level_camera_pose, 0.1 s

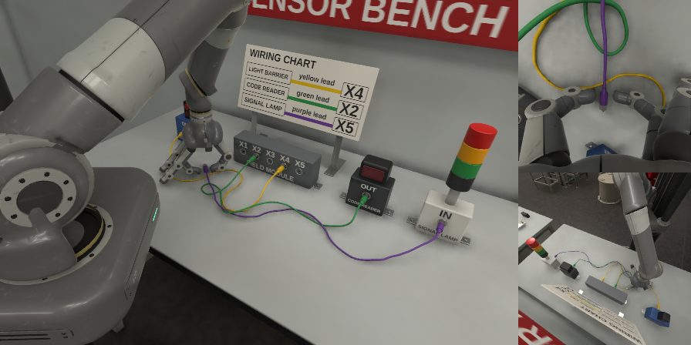R -146 565 833, 0 100 0, -97 0 -26, 25, tips 0 -25 158, 30 123 158, 0 23 160, -30 122 159. Base. Camera 568, 2 56 83, 100 -3 0
R463641458500600500403500474025t500500500i500500500m500500500r500500500 B500500500

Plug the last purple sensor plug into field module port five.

R463642458500600500403500474017t500505500i500501499m500495500r500503497
